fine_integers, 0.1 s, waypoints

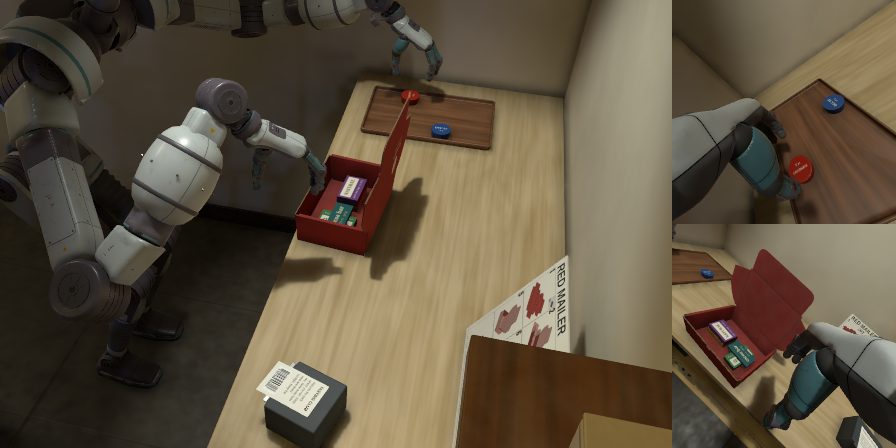R 618 -200 1030, 0 0 -100, 97 25 1, 101, tips 22 -2 154, 30 118 155, 6 119 155. L 796 546 909, 0 -1 -100, -100 0 0, 79, tips 21 -8 153, 30 -107 155, 6 -108 155. Base. Camera 969 -1324 1979, -15 72 -67, 97 23 2
61775,-20049,102972,19177,24854,76,10061,2202,-238,15371,2959,11846,15464,603,11881,15484,79596,54594,90869,22108,-22208,62,7948,2103,-777,15341,2967,-10719,15452,582,-10810,15479,0,0,0

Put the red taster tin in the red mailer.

61760,-20075,102976,19191,24862,17,10146,2186,-235,15372,2956,11756,15466,608,11865,15483,79705,55154,90906,22194,-22238,51,7852,2094,-788,15342,2942,-10714,15449,585,-10829,15482,22,-3,-1
